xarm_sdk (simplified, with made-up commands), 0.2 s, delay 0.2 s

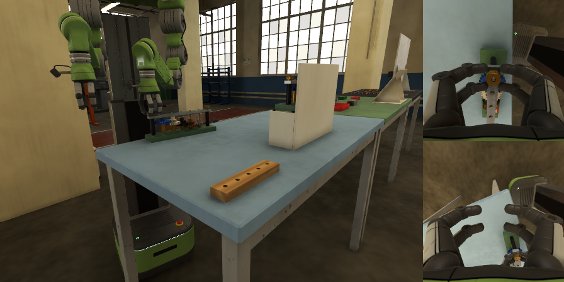R 422 -268 1021, 0 1 -100, -99 12 0, 35, tips 18 -26 130, 18 25 131, -18 25 131, -18 -25 131. L 364 -41 968, 0 0 -100, -99 -11 0, 18, tips 19 17 131, 18 -17 131, -18 -17 131, -18 17 131. Base. Camera 1320 -308 1118, -83 48 -27, 51 86 -3
right.set_servo_cartesian([422.3, -268.0, 1020.9, 179.8, 0.4, -96.9])
right.set_gripper_position(236)
right.move_thumb(18.0, -25.6, 130.2)
right.move_index(18.4, 25.4, 130.6)
right.move_middle(-18.4, 25.4, 130.7)
right.move_ring(-18.4, -25.2, 130.8)
left.set_servo_cartesian([363.8, -41.3, 967.7, 179.9, 0.1, -83.7])
left.set_gripper_position(124)
left.move_thumb(18.5, 17.3, 130.8)
left.move_index(18.4, -17.1, 130.7)
left.move_middle(-18.4, -17.0, 130.7)
left.move_ring(-18.4, 16.8, 130.7)
base.move(0.0, 0.0, 0.0)

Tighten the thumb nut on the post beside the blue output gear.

right.set_servo_cartesian([422.1, -267.8, 1021.0, 179.8, 0.3, -96.9])
right.set_gripper_position(237)
right.move_index(18.4, 25.0, 130.4)
right.move_middle(-18.4, 25.5, 130.7)
right.move_ring(-18.4, -25.3, 130.7)
left.set_servo_cartesian([364.0, -42.0, 967.8, 180.4, 0.1, -72.9])
left.move_thumb(18.6, 17.1, 131.6)
left.move_index(18.4, -17.8, 131.0)
left.move_middle(-18.4, -17.4, 130.9)
left.move_ring(-18.4, 16.2, 130.7)
base.move(0.0, 0.1, 0.0)
